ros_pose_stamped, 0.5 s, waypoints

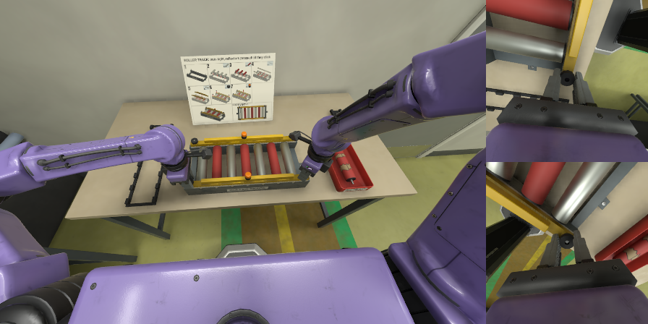R 382 -243 100, 0 0 -100, 75 -66 0, 27. L 379 167 101, 0 0 -100, -100 -3 0, 27. Base. Head -4 57. Camera 120 -4 611, 54 -4 -84, -6 -100 0
right_pose: {position: {x: 0.3820, y: -0.2427, z: 0.1000}, orientation: {x: -0.911, y: -0.413, z: -0.002, w: 0.001}}
right_gripper: {position: 0.0268}
left_pose: {position: {x: 0.3788, y: 0.1673, z: 0.1005}, orientation: {x: 0.716, y: -0.698, z: -0.001, w: 0.001}}
left_gripper: {position: 0.0267}
base: {forward: 0.0000, left: 0.0000, turn_left: 0.000}
head: {pan: -0.065, tilt: 1.000}

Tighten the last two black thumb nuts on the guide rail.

right_pose: {position: {x: 0.3811, y: -0.2436, z: 0.0999}, orientation: {x: -0.913, y: -0.408, z: -0.002, w: 0.001}}
right_gripper: {position: 0.0418}
left_pose: {position: {x: 0.3789, y: 0.1663, z: 0.1004}, orientation: {x: 0.714, y: -0.701, z: -0.002, w: 0.001}}
left_gripper: {position: 0.0417}
